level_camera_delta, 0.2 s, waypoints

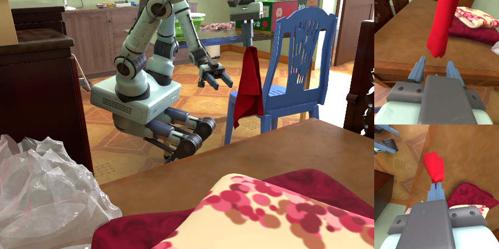R 194 181 1100, 8 99 -7, 91 -10 -40, 2. L 133 369 1265, 41 35 -84, -90 0 -44, 55. Camera 574, -1 39 92, 100 3 0

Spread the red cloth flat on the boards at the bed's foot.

R504500504500497499498 L499500500500500500500
